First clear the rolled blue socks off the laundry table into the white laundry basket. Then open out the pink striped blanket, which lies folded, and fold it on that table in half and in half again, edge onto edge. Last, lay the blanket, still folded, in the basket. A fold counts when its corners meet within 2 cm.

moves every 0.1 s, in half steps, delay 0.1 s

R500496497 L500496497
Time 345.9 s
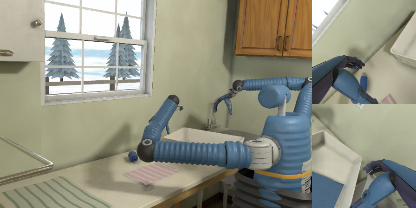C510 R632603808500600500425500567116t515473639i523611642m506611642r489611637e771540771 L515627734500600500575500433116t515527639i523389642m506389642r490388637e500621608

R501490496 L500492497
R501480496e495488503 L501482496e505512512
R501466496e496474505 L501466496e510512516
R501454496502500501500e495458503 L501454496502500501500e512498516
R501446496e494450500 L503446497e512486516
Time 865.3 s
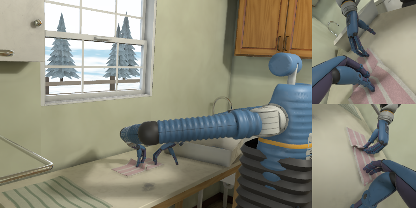C510 R527675712505600499401505510116t515473639i523611642m506611642r489611637e647606785 L484675702502600502433503426003t515478645i522460641m508460641r490458638e503589575

Rm500500501 L506500502497500503500
L504500501497500503500
hold
L506498500
L506498500500500500500
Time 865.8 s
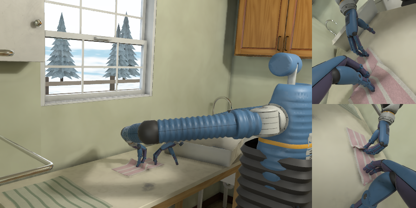C510 R527675712505600500401505510116t515473639i523611642m506611643r489611637e647606785 L485675702500600500433500426003t515478645i522460641m508460641r490458638e503588576

hold
hold
Rm500501500
hold
Rm500501499
L503498500
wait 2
Rm501501500
R504492498
R510476495
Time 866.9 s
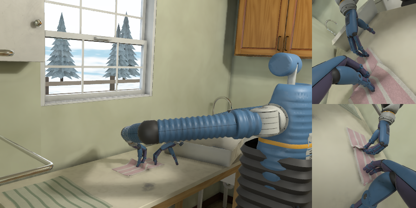C510 R527675712505600499401505510116t515473639i523611642m506611642r489611637e647606785 L485675702500600500433500426003t515478645i522460641m508460641r490458638e503588576

R516462488
R528462471500504503500m499499501
R538474459500508506500e498500499 L503492500
R545486451500510506500 L503472500
R545490449502512504500 L503452500
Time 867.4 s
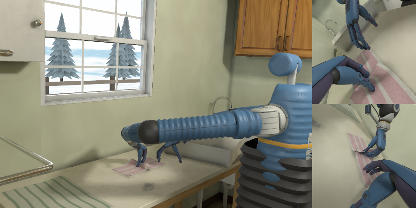C510 R532668707503600499401503513116t515473639i523611642m506611642r489611637e648604786 L485675702500600500433500426003t515478645i522460641m508460641r490458638e503588576

R546492447502512504500 L503442500e497474500
R543490450500510506500 L504440501e497474503
R534492461499508504500 L504438501
R525494471500506503500 L504440501
R515498486 L503442503
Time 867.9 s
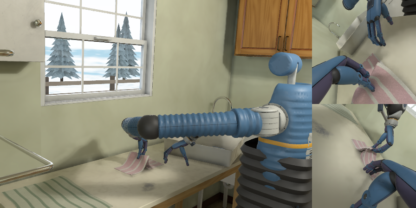C510 R543666693498600500403498523116t515473639i523611642m506611643r489611637e647608784 L485660702500600500433500426003t515478645i522460641m508460641r490458638e502582574

L503440503
L506438502e498476506
L509436505
L510436506
L509436508
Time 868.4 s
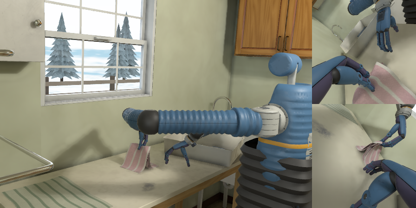C510 R544667692498600500403498524116t515473639i523611642m506611643r489611637e647609783 L486645703500600500433500426003t515478645i522460641m508460641r490458638e502576572

L511436509e498478514
L511438509e498476514
R503494500500500500500 L511442509e498480514
L510458506e498490511
L506470505
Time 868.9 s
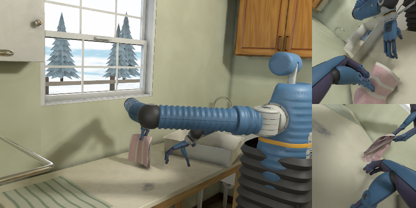C510 R544667692498600500403498524116t515473639i523611642m506611643r489611637e647609783 L488631705500600500433500426003t515478645i522460641m508459641r490458638e502570573

hold
hold
hold
hold
hold
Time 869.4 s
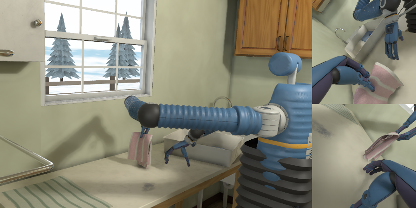C510 R544666692498600500403498524116t515473639i523611642m506611643r489611637e647609783 L488628706500600500433500426003t515478645i522460641m508459641r490458638e502568573

hold
hold
hold
hold
hold
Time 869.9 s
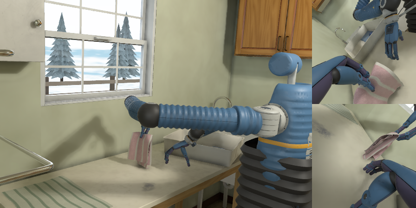C510 R544666692498600500403498524116t515473639i523611642m506611643r489611637e647609783 L488628706500600500433500426003t515478645i522460641m508460641r490458638e502568573

hold
hold
hold
hold
hold
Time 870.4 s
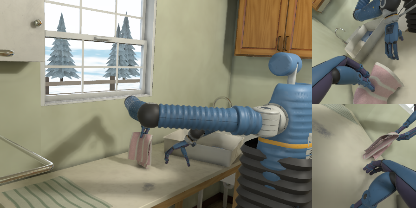C510 R544666692498600500403498524116t515473639i523611642m506611643r489611637e647609783 L488628706500600500433500426003t515478645i522460641m508459641r490458638e502568573

hold
hold
hold
hold
hold
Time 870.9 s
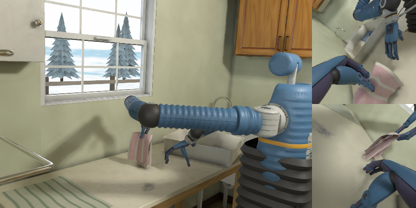C510 R544666692498600500403498524116t515473639i523611642m506611643r489611637e647609783 L488628706500600500433500426003t515478645i522460641m508460641r490458638e502568573

hold
hold
hold
hold
hold
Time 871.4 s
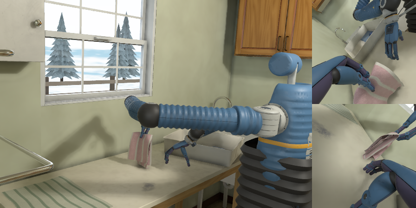C510 R544666692498600500403498524116t515473639i523611642m506611643r489611637e647609783 L488628706500600500433500426003t515478645i522460641m508459641r490458638e502568573

hold
hold
hold
hold
hold
hold
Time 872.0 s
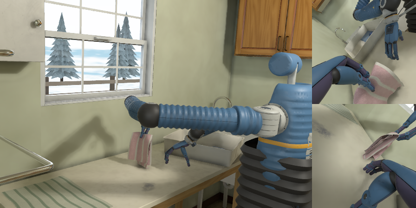C510 R544666692498600500403498524116t515473639i523611642m506611643r489611637e647609783 L488628706500600500433500426003t515478645i522460641m508459641r490458638e502568573

hold
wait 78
Rt500502501r500499500 L506494500499498502500
R511496502500494500500t500511503i500496500m500496500r500495500 L513486498499492502500
R522496506500486500500t500514503i500493500m500493500r500492500 L521478497497482503500
R536494510500478500500t500512504i500490500m500490500r500490500e532484525 L532470496496474505500
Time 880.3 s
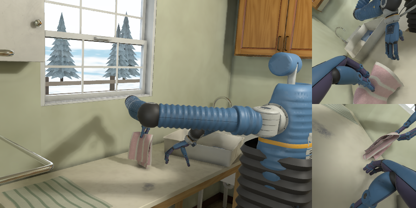C510 R544666692498600500403498522116t515476640i523610642m506610643r489610637e647609784 L489628706499600499435499424003t515478645i522460641m508459641r490458638e502568573

R545494512500472500500t500511500i500489500m500490500r500489500e541476533 L542466494495468503500
R552494516500466500500i500489500m500489500r500489500e549476535 L546468495495464503500
R552494516500464500500i500489500m500489500r500489500 L544478495495464503500
R552492516500464500500t500505500i500489500m500489500r500489500 L542486497494464500500
R552494516500466500500t500506501i500489500m500489500r500489500 L541490496493464499500e504472493
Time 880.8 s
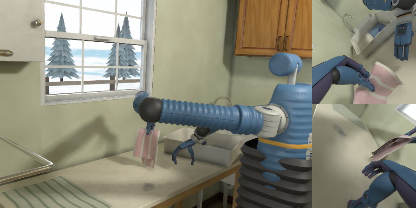C510 R555666696498600501400498496085t515494642i523593642m506593643r489593637e659603792 L498621704497600494460493409003t515478645i522460641m508459641r490458638e503560567

R552494516498466499500i500489500m500489500r500495500 L542492497492464501500e503468503
R554492517498464499500i500495500m500495500r500495500 L545492497493464502500e503472503
R554494517500464500500t500505499i500496500m500496500r500496500 L548496497493464502500e503474505
R555494516500464500500t500502500 L546494495493464502500
R554492515498464499500t500504501 L545494497492464501500
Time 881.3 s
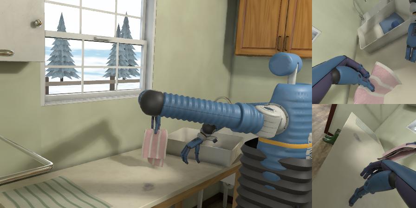C510 R569665700498600501407498464066t515500643i522580642m506581643r489581637e673595800 L509620703500599487492487401003t515478645i522460641m508459641r490458638e504552565

R552494516500464497500t500502500i500498499m500499499 L545494497493464499500
R554494517501464498500t500510502i500494499m500496499e537450516 L544496495493464502500
R552494516500466500500t500500499i501500500m501500500 L542500491493464502500
R546494514498470499500t500500499m500501500 L546500487493464499500
R538496511498476499500t500497499 L550502485491464498500
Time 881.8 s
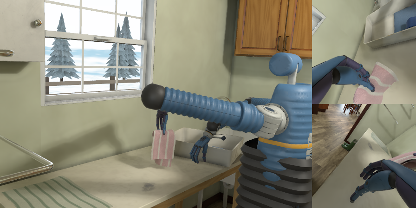C510 R582664704498600501423499436055t515507644i523575642m506577642r489580637e685584805 L520620701505598481524481405003t514478645i522460641m508459641r490458638e505547568

R528494508500482500500 L550506482490464496500e500484518
R517496504501490498500 L551510478491464495500e501486520
R509498502 L548510475491464495500e500492513
R504498501500498500500 L546510474491466495500e500494516
L544514474491466495500e498496514
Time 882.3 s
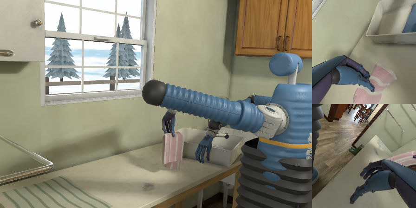C510 R588663706498600500433499426060t515504643i523578642m506579642r489580637e689580806 L533623696515596477553473420003t514478645i522460641m508459641r490457638e506543570

L541516474491468495500e498498514
L541518474491476495500e496504510
L541520474494486495500e498508509
L539528473494492495500e496512505
L537532469492498493500e496514502
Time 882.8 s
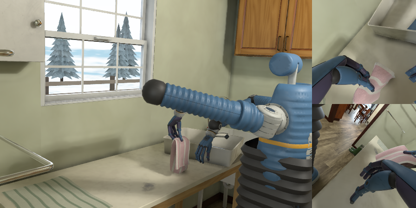C510 R588664706498600500433499425060t515504643i523578642m506579642r489580637e689580806 L544628689526594476569465437003t514478645i522460641m508459641r490457638e505543572

L539534467492500493500e496518502
L540532466494500492500e497518500
L540524466495500493500
L540516466495500496500
L540512466495500496500
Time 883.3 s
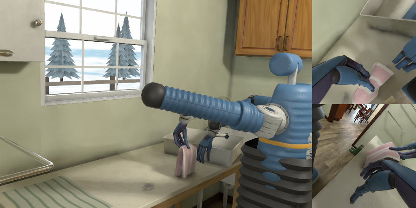C510 R588663706498600500433499426060t515504643i523578642m506579642r489580637e689580806 L554637680532590471567457440003t514478645i522460641m508459641r490457638e505547571

L540510466495500496500
L536508468497500497500
L532506472497500497500e500504497
L520502483
L510498495
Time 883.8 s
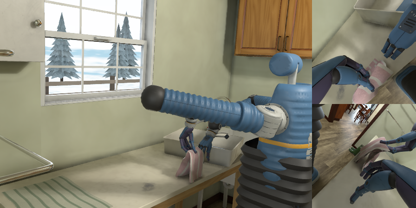C510 R588664706498600500433499426060t515504643i523578642m506579642r489580637e689580806 L563640672534589469566454441003t514478645i522460641m508459641r490457638e505549568

hold
hold
L503496500
hold
hold
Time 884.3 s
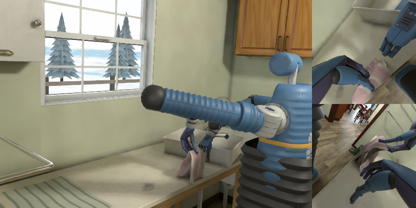C510 R588664706498600500433499426060t515504643i523578642m506579642r489580637e689580806 L564640671535588468566453441003t514478645i522460641m508459641r490457638e505549568

hold
hold
hold
hold
hold
